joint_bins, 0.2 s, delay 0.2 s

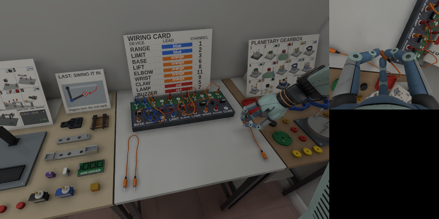R joints 41 17 103 41 61 -62, 413 -213 104, 28 36 -89, 96 -9 26, 12, tips 0 -19 146, 12 3 144, -12 3 144. Torso joints 146. Base. Camera 63 195 598, 68 -13 -72, -19 -98 0

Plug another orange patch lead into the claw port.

116 124 142 185 92 74 0 128 128 128 128 128 128 128 128 128 128 128 128 128
